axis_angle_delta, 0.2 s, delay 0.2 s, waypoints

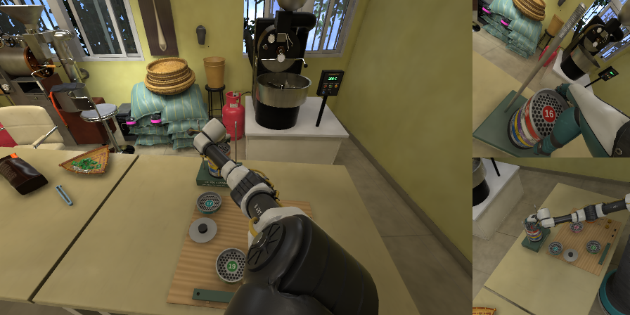R 465 -714 176, 3 -7 -100, 39 -92 7, 96, tips 16 -12 122, 21 113 119, 4 109 125, -13 108 122, -28 104 102. Base. Head -62 38. Camera 32 -83 748, 37 -69 -63, -88 -47 0

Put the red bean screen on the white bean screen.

position: 0.0 0.0 -0.1; rotation: 0.66 0.49 -0.57 0.2; thumb: 0.0 -0.4 -0.2; index: 0.0 0.3 -0.2; middle: 0.0 0.4 -0.2; ring: 0.0 0.3 -0.2; little: 0.0 0.3 -0.2
base: 0.1 0.0 0.0
head: 0.1 -0.1
